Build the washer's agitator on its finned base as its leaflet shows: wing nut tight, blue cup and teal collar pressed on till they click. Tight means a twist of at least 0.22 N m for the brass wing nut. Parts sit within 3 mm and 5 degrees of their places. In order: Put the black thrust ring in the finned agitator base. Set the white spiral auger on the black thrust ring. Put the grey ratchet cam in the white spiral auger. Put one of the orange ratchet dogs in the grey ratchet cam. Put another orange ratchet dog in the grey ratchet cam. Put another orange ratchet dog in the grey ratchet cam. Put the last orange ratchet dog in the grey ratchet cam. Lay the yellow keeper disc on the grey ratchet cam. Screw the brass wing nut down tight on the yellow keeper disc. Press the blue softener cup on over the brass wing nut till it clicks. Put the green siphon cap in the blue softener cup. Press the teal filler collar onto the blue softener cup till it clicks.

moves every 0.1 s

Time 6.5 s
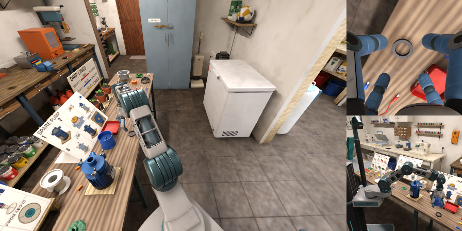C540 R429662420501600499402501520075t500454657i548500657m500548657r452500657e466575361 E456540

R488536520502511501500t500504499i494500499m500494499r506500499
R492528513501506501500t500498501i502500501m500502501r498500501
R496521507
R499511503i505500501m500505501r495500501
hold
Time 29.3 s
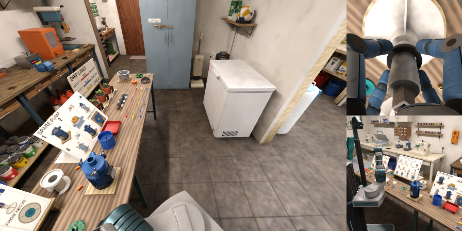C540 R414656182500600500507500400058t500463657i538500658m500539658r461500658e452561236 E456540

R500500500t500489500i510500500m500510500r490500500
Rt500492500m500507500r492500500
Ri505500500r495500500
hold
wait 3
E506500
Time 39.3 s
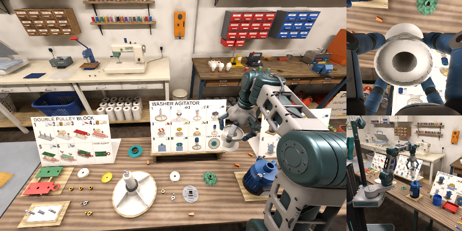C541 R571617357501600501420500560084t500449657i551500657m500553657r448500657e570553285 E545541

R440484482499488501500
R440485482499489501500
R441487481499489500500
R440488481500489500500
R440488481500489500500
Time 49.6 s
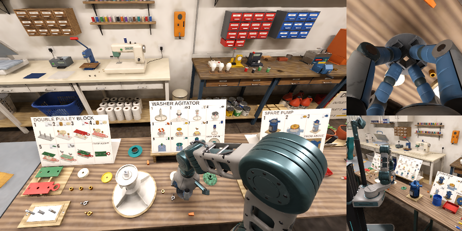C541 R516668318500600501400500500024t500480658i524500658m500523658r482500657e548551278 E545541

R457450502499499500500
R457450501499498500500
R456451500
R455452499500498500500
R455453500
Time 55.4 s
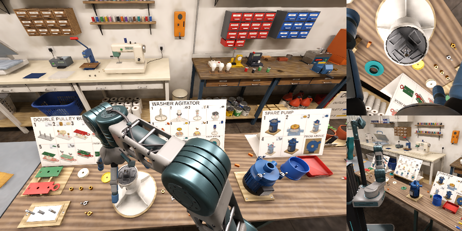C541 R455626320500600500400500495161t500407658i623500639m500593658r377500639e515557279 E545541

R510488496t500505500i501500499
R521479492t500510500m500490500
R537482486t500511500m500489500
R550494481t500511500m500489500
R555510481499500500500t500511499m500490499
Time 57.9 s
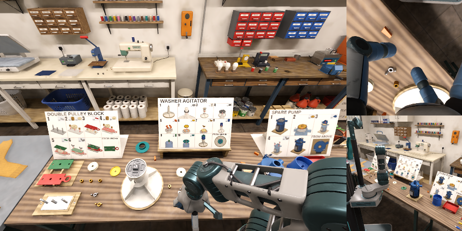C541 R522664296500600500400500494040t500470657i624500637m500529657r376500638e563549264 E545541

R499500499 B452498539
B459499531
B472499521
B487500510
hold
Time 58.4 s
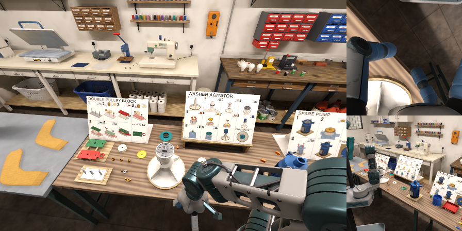C541 R523664297500600500400500494040t500470657i625500638m500529657r376500638e563548265 E545541

hold
hold
hold
hold
R512494512
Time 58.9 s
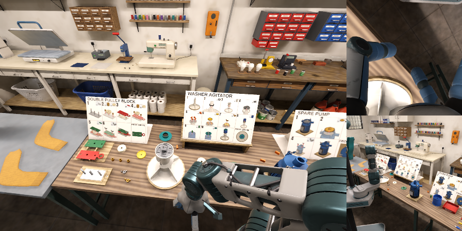C541 R522664296500600500400500495040t500470657i625500638m500529657r376500638e563549264 E545541

R523488524500501500500e517501501
R531483532500502500500e522501502
R535483535e519502502
R539488533500501500500
R543497527500502500500
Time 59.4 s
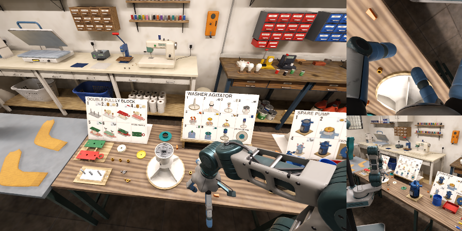C541 R538657312500600500400500496040t500471657i625500638m500529657r376500638e572549265 E545541

R544511512
R541523499501502499500
R534527492
R526526492
R516522495e505505509
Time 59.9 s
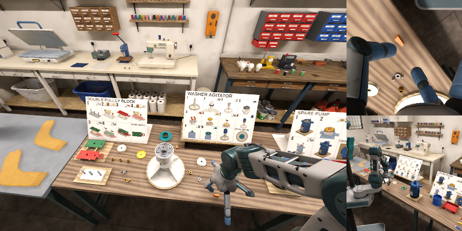C541 R558667314500600500400500499040t500470657i624500638m500529657r376500638e577550267 E545541

R509517497
R504509498
hold
hold
hold
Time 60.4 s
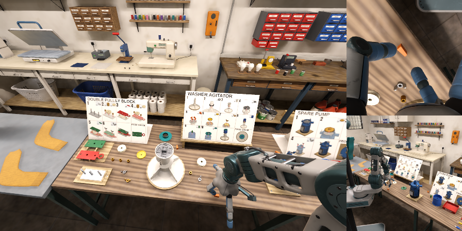C541 R560672313500600500400500499040t500470657i625500638m500529657r376500638e577552270 E545541

R498512503
R497525506
R497530507
R499526505
R500519502
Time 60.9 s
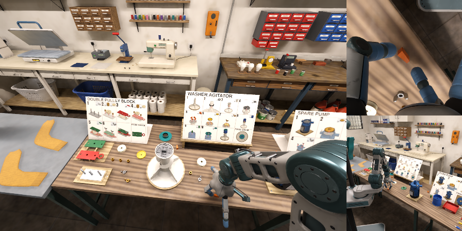C541 R559683315500600500400500499040t500470657i624500638m500529657r376500638e573556280 E545541

R500512501t500504500m500495500
R500506500
Rt500504500m500495500
Rt500504500m500495500
Rt500504500m500495500
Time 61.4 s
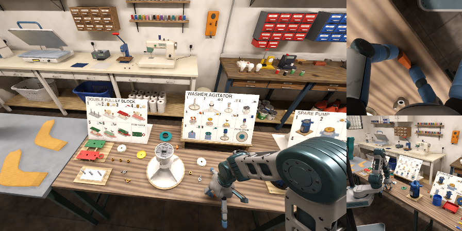C541 R559687315500600500400500499030t500475657i625500638m500524657r376500638e572558283 E545541

Rt500505500m500495500
Rt500505500m500495500
Rt500505500m500495500
Rt500502499i499500501m500496498
Rt500507496i495500505m500488493r503500503
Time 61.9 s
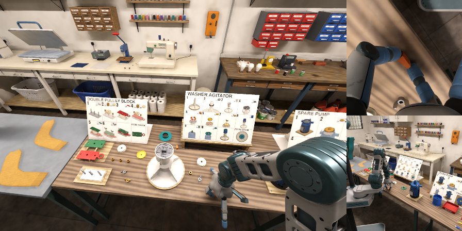C541 R559686315500600500400500499021t500480658i624500638m500520658r376500638e572558283 E545541

Rt500512493i493500506m500480489r506500506
Rt500513493i493500506m500480489r507500506
Ri493500505m500480489r508500506
Ri493500505r507500506
Ri493500505r507500505
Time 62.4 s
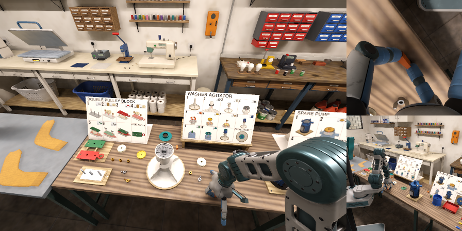C541 R559687315500600500400500499018t500481656i614500646m500518657r386500647e572558283 E545541

Ri493500505r507500505
Ri493500505r506500504
R500497500i493500504r506500504
R500482500i494500504r505500503
R499464501500501501500
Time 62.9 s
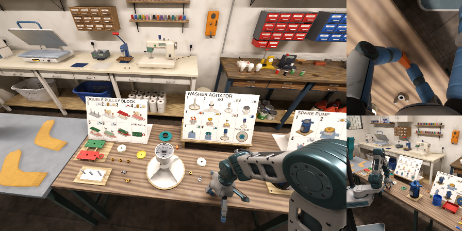C541 R559681315500600500400500499018t500481656i604500653m500518657r395500652e573556280 E545541

R490452504500502501500i496500502
R479449508499502500500i499500500r502500501
R466455512499502499500
R457462516i498500501r502500501
R452467518499502500500
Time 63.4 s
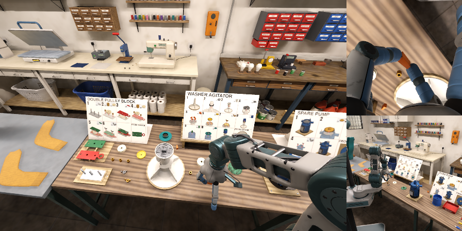C541 R544658321500600500400500502018t500481656i601500654m500518657r397500654e573551269 E545541

R451467520i496500502r502500501
R451468521500502500500
R450468522500502500500
R449469522500502500500
R449469521500502500500i499500500m500479489r502500501
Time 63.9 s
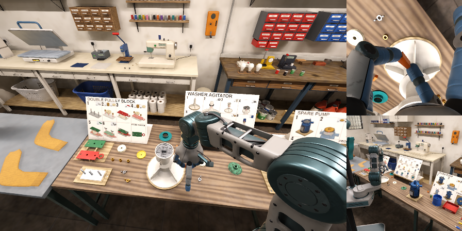C541 R518641332500600500400500506018t500481656i598500656m500518657r399500654e560552276 E545541

R451471519500502501500
R454474518500502501500
R460480516500502500500
R466487514
R476496509
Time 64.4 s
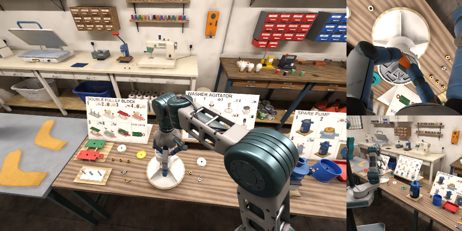C541 R497630340500600499400500509018t500481656i597500656m500518657r400500655e545555285 E545541

R485503505
R493504502
hold
hold
hold
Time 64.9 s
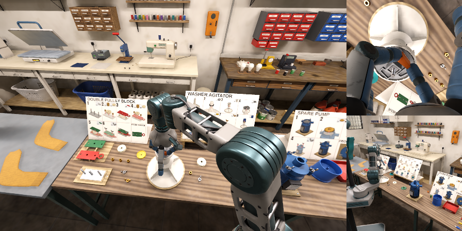C541 R494631341500600500400500509018t500481656i597500656m500518657r400500655e541557287 E545541

R499505502500501496500
R497510504500502492500
R495510504500501491500
R497508501500500491500
R500506498500500494500
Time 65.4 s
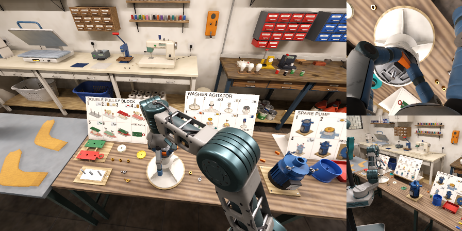C541 R493635342512599499401512510018t500481656i597500656m500518657r400500655e532560289 E545541

R500505498
R501504499
R500503500
R498502500
R498502500
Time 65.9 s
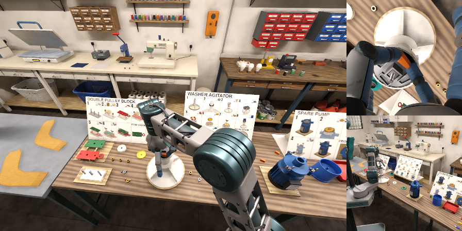C541 R493636342513599499401513511018t500480657i597500656m500517657r400500655e530560289 E545541

R497502500
R497502500500500501500
R498502500500500503500
R499502501500500505500
R501502501500500506500
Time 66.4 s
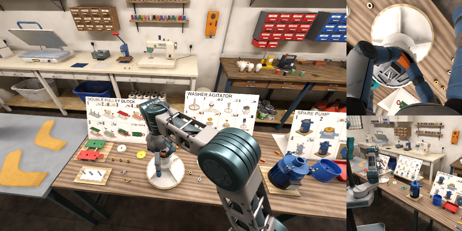C541 R492637342509600499401509511018t500480657i597500656m500517656r400500655e532560290 E545541

R501502500501500507500
R503502499501500507500
R503502499500500506500
hold
hold
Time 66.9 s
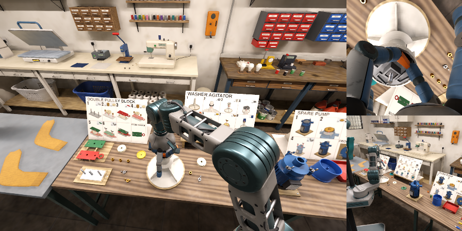C541 R492637342500600501401500511018t500480657i597500656m500517657r400500655e540558289 E545541

R501502500
hold
R501501500
R501497500
R501492500
R501487500
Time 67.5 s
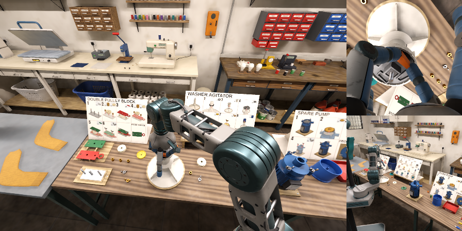C541 R493636342500600500401500511018t500480657i597500656m500517657r400500655e540558288 E545541

R500486500
R500491500
hold
hold
hold
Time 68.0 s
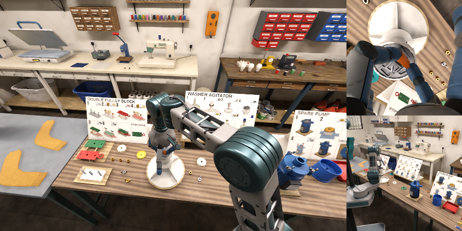C541 R493632342500600500401500511018t500480657i597500656m500517657r400500655e540557288 E545541

R500504501499501496500
R500509501499502492500
R499511502499502490500
R499508500499500491500
R500506498500500494500
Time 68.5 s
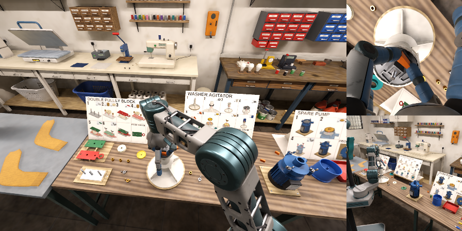C541 R493635342512599498402513512018t500480657i597500656m500517657r400500655e532560290 E545541

R499504498
R500504499
R500503499
R499502499
R498502500e500505501
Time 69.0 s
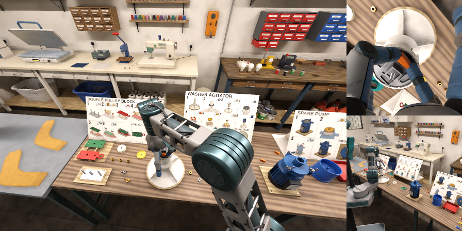C541 R493636342514599499402514513018t500480657i597500656m500517656r400500655e529561290 E545541

R497502500500500501500
R498502500500500502500
R499501501500500503500
R499501501500500504500
R500502501501499506500
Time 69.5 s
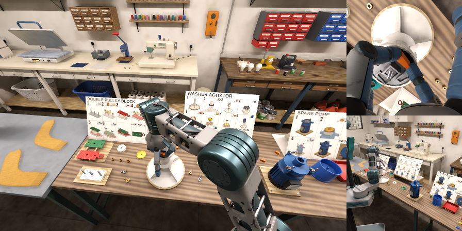C541 R492637342509600499401509513018t500480657i597500656m500517656r400500655e533561290 E545541

R502502500501500507500
R503501499500500507500
R504502500500500505500
R503502500500500503500
hold
